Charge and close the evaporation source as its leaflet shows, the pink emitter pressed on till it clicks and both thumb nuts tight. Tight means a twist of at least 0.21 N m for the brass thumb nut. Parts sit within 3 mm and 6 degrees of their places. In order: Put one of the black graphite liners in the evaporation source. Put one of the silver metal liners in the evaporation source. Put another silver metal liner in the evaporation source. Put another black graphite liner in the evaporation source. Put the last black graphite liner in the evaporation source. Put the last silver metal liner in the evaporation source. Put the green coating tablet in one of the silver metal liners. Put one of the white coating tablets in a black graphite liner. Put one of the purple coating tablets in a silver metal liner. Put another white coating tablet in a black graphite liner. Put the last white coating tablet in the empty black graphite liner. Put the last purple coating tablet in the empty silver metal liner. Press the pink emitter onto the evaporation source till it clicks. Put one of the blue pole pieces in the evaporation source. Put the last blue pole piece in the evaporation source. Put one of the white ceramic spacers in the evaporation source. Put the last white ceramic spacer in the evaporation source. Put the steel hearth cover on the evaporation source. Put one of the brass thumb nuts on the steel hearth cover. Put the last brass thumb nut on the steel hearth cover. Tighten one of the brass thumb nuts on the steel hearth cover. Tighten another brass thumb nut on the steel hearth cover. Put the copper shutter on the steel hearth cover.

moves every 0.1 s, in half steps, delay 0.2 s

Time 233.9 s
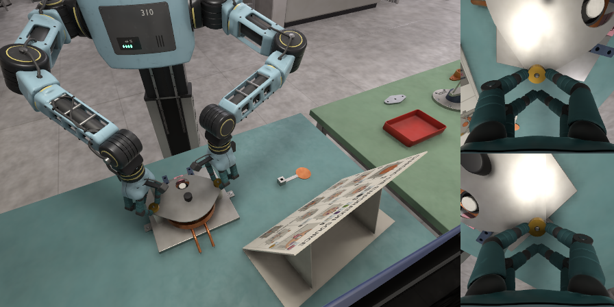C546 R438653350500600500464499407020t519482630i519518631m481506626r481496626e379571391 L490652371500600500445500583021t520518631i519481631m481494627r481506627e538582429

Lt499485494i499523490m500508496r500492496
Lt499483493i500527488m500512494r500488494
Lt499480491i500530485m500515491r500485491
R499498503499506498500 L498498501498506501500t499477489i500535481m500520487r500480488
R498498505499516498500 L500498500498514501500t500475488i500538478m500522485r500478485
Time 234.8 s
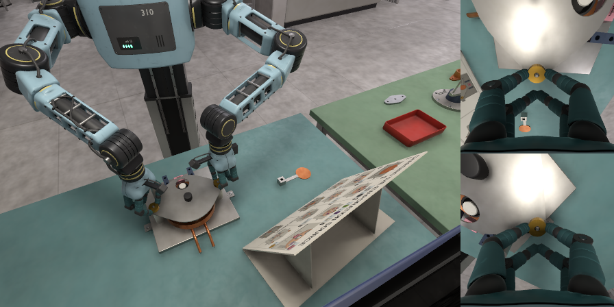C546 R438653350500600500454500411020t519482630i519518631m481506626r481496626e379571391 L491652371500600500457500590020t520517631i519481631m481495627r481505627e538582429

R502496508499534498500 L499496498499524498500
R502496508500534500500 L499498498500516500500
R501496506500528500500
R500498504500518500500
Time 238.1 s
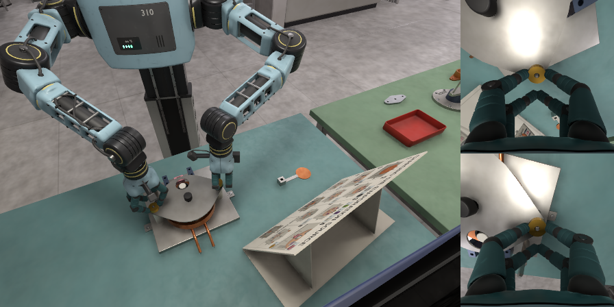C546 R439653352500600500420500440020t519482630i519519631m481506626r481496626e379569391 L491652369500600501504499600020t519517631i519481631m481495627r481505627e537581428

R501496506500526500500 Li502538477
R501496506499532498500 Li502538477
R504496507499534498500e505496502 Li502538477
R503496505499534498500e512492501 Li502538477
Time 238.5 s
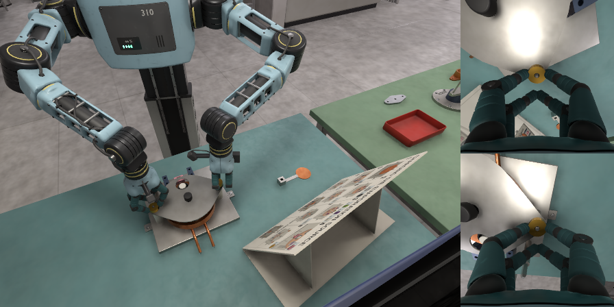C546 R440653352500600500414500449020t519482630i519519631m481506626r481496626e380569391 L491652369500600501504499600020t519517631i519481631m481495627r481505627e537581428

R503496505500534500500 Li502538477
R503496505500534500500 Li502538477
R503496505500534500500 Li502538477
R503496505497534499500 Lt499476489i502538477
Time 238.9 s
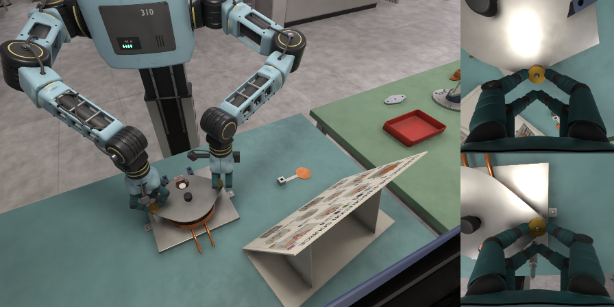C546 R441653352500600500405500469020t519482630i519519631m481506626r481496626e381568392 L491652369500600501504499600020t519517631i519481631m481495627r481505627e537581428

R503496505497528499500 Li502538477
Li502538477
Li502538477
R498496505500504500500 Li502538477
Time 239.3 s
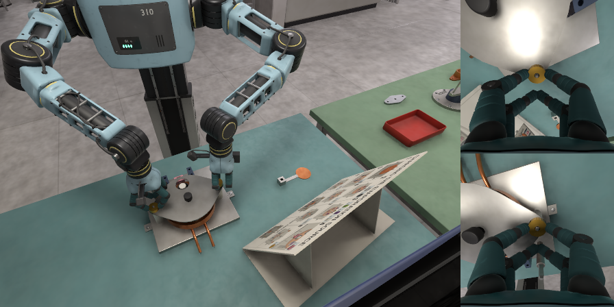C546 R441653353500600499402500481021t518482630i519519631m481506626r481496626e381568392 L491652369500600501504499600020t519517631i519481631m481495627r481505627e537581428

Li502538477
Li502538477
Li502538477
R497496504500508500500 Li502538477
R500496504500514500500 Li502538477
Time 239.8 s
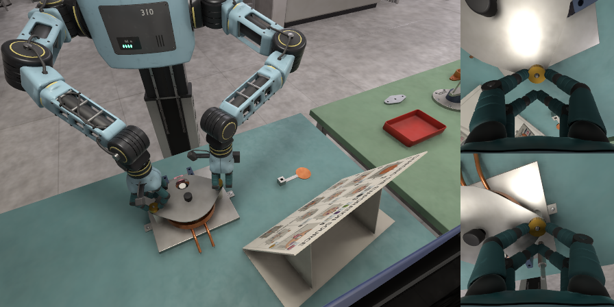C546 R442653353500600500402500483021t518482630i519519631m481506626r481496626e381568392 L491652369500600501504499600020t519517631i519481631m481495627r481505627e537581428

R500496504500518500500 Li502538477
R500496504499520498500 Li502538477
Li502538477
Li502538477
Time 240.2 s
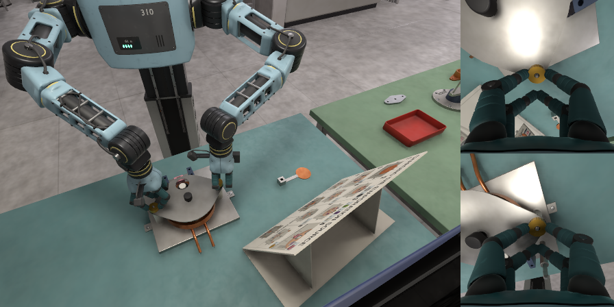C546 R442653353500600500400500492021t518482630i519519631m481506626r481496626e382568392 L491652369500600501504499600020t519517631i519481631m481495627r481505627e537581428

Li502538477
Li502538477
Ri499463478 Li502538477
Li502538477
R497494504t500513496i499479492m500488494r500511494 Lt500487495i501521491m500512493r500489493
Rt500501500i500501500m500499500r500499500 Lt500499500i500499500m500501500r500501500
Rt500498500i500502500m500502500r500498500 Lt500502500i500498500m500498500r500502500
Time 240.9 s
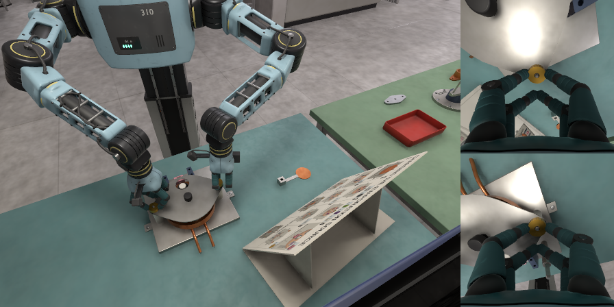C546 R442653353500600500400500494021t518482630i519519631m481506626r481496626e382568392 L491652369500600501504499600021t519518631i519481631m481495627r481505627e537581428

R497494504t500496500i500504500m500504500r500496500 L499496503t500504500i500496500m500496500r500503500
R495484503t500490500i500509499m500514502r500485502 L501488502t500510500i500491500m500485502r500513502
R491464500t500488500i500510499m500517503r500481503 L504474503500496500500t500510500i500489499m500482503r500517503
R475442490t500494500i500506500m500516503r500483503 L519468511499478498500t499506500i500494500m500484503r500516503
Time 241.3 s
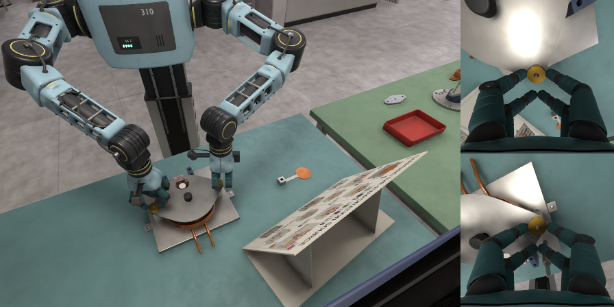C546 R442651353500600500400500494036t518474631i519526631m481515628r481486628e381568392 L491651369500600501504499600036t519525631i519473631m481486628r481514628e537580428

R451428478m500511502r500489502 L545472522497452499500i500499500m500489502r500511502
R425430467m500507501r500493501 L568488533500424500500i500502500
R404438457m500504501r500496501e436468497 L583504539500404500500m500496501r500504501
R394450451e436472501 L588518540500390500500
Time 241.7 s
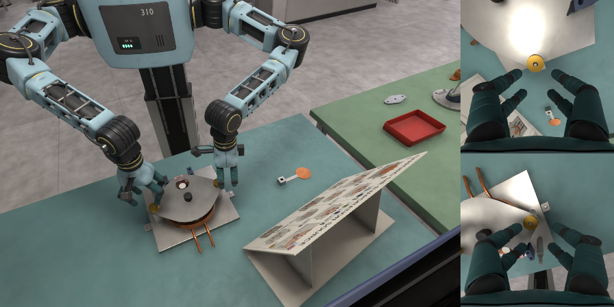C546 R436642350501600499400501494044t518470631i519530631m481527630r481473630e374562391 L497648371500600500483500599043t518529631i519470631m481473631r481527631e541579433

R388462447 L590526540500384500500
R385472446 L590530540500382500500
R385480446 L590534540500380500500
R397492452 L591534541502380499500
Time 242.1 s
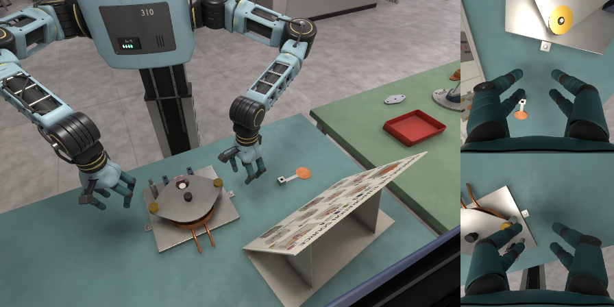C546 R416634340501600499400501494044t518470631i519530631m481530631r481470631e363558391 L514652378500600500422500563042t518529631i519471631m481471631r481529631e548578443

R418508463 L588536540501380497500
R443516477 L585538540501382497500
R469514489 L582542537499384498500e512492532
R485506497 L567544531500398500500
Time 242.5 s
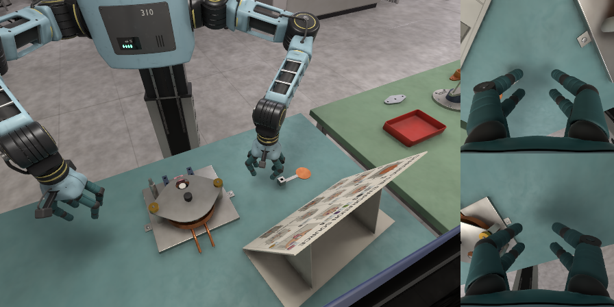C546 R405635334501600500400501494044t518470631i519530631m481530631r481470631e357560392 L526658384500600500400500509042t518529631i519471631m481471631r481529631e551578452

L550542524500420500500
L528532515499448498500
L513520509499472498500
hold
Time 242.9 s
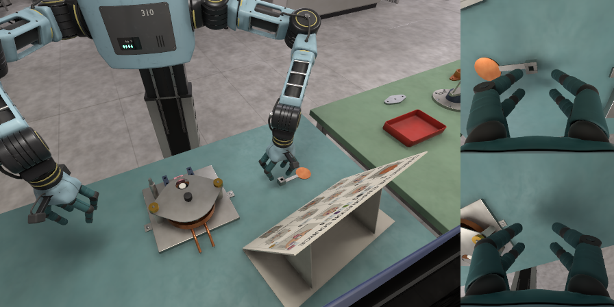C546 R403636333500600500400500494044t518470631i519530631m481530631r481470631e356561392 L536665388500600500408500461042t518529631i519471631m481471631r481529631e552577455

hold
hold
hold
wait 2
R498502501
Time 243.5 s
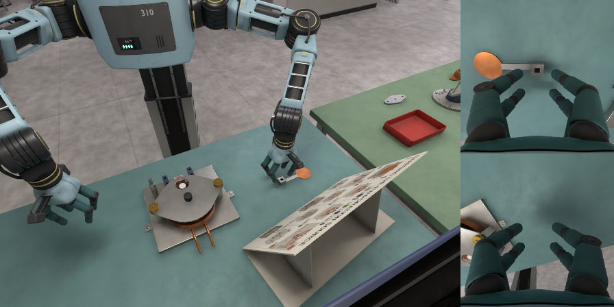C546 R403636333500600500400500494044t518470631i519530631m481530631r481470631e356561392 L537666388500600500410500456042t518529631i519471631m481471631r481529631e552578455

hold
hold
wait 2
L499516503t500488500i500512500m500512500r500488500
L499532503
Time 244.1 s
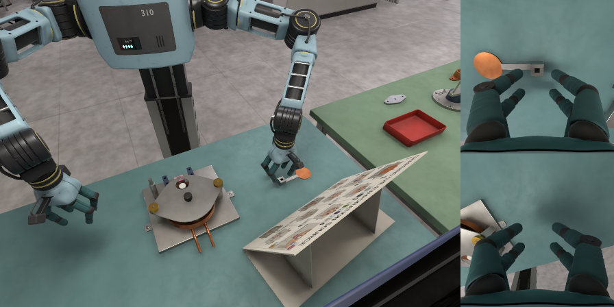C546 R403636333500600500400500494044t518470631i519530631m481530631r481470631e357561392 L536666388500600500410500456042t518529631i519471631m481471631r481529631e552578455

L499532503t500487500i500512500m500513500r500487500
Lt500497499i500504499m500504499r500496499
Lt500494497i500510496m500510496r500490496
Lt500488495i500519492m500517492r500483492
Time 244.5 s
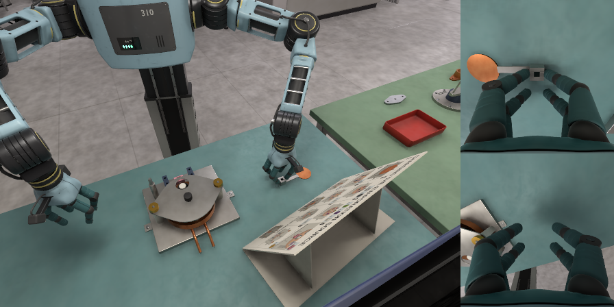C546 R403636333500600500400500494044t518470631i519530631m481530631r481470631e357561392 L537671388500600500410500456019t518517631i519481631m481484631r481516631e552579454

Lt500485494i500523490m500521490r500480490
Lm500514493r500486493
Lt500485494i500523490m500512494r500488494
hold
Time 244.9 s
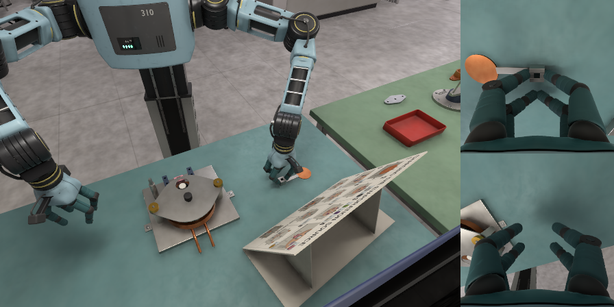C546 R403636333500600500400500494044t518470631i519530631m481530631r481470631e357561392 L537671388500600500410500456016t518515630i519483630m481495627r481506627e552579454

hold
L495476503
L487452500
L466422495499504498500
L440408492499508498500
L410406487499512498500
L388418487501514497500
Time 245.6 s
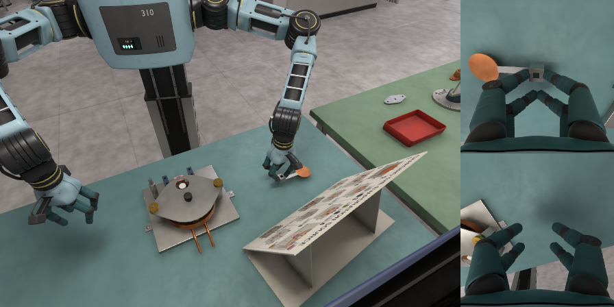C546 R403636333500600500400500494044t518470631i519530631m481530631r481470631e357561392 L534663388500600500410500457016t518515630i519482631m481495627r481506627e553577456

L373432484501516497500i500525488
L367446482503516496500
L362456481503516496500
L358464481501516497500
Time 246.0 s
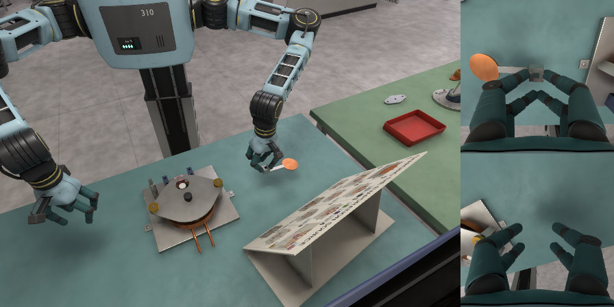C546 R403636333500600500400500494044t518470631i519530631m481530631r481470631e357561392 L517651385502600500407502465016t518515630i519482631m481495627r481506627e551577449

L356470481500514496500
L357474483500514496500e435512403
L357474483500516496500
L357476483501516497500
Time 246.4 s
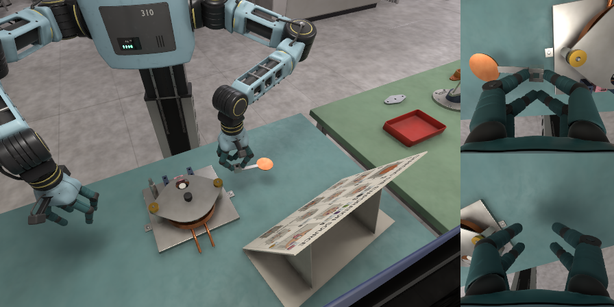C546 R403636333500600500400500494044t518470631i519530631m481530631r481470631e357561392 L494645381504600500404504473016t518515630i519482631m481495627r481506627e543580435

L356476481501516497500
L356478481501516497500
L357478483501516497500
L357478483501516497500
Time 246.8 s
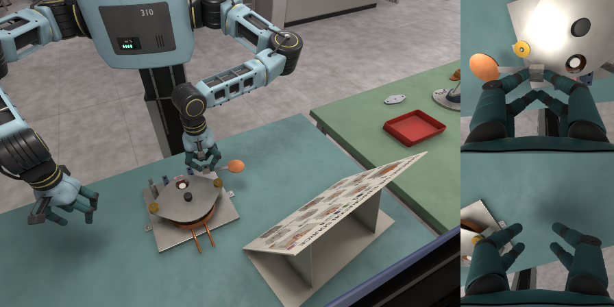C546 R403636333500600500400500494044t518470631i519530631m481530631r481470631e357561392 L471642378506600501402506481016t518515630i519482631m481495627r481506627e528581419

L360484486499514498500
L369492486499512498500
L395506488499510498500
L427516493
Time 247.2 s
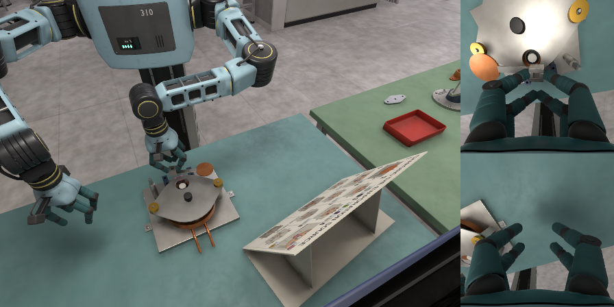C546 R403636333500600500400500494044t518470631i519530631m481530631r481470631e357561392 L445639374508600501401509491016t518515630i519482631m481495627r481506627e509582409

L458516497
L482510500498502501500
hold
L501500502
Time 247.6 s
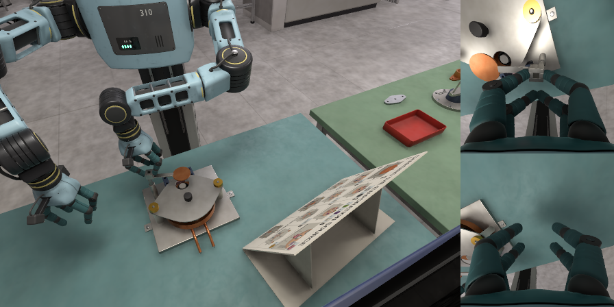C546 R402636333501600500400501494044t518470631i519530631m481530631r481470631e357561392 L436641373509600501401509493016t518515630i519482631m481495627r481506627e499582407

hold
hold
Lt500487495
hold
L504500503
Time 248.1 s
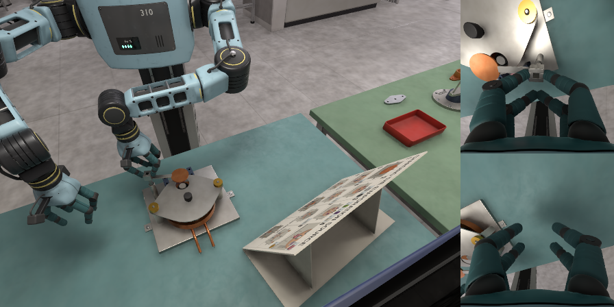C546 R403636333501600500400500494044t518470631i519530631m481530631r481470631e357561392 L436641373509600501401509494016t518515630i519482631m481495627r481506627e499583407

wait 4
L500498504
L500500504499500503500
L500502504
L500506504
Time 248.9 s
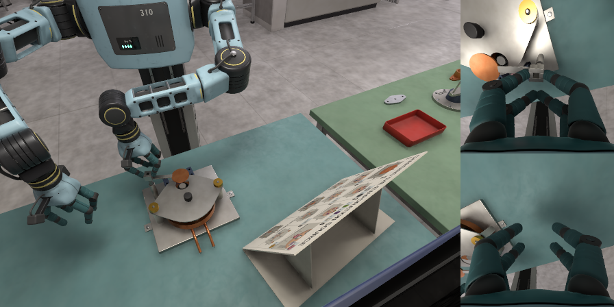C546 R403636333501600500400500494044t518470631i519530631m481530631r481470631e357561392 L436642373509600501401509494016t518515630i519482631m481495627r481506627e500583407

L500508504
L501510502
L501512502
L501512502
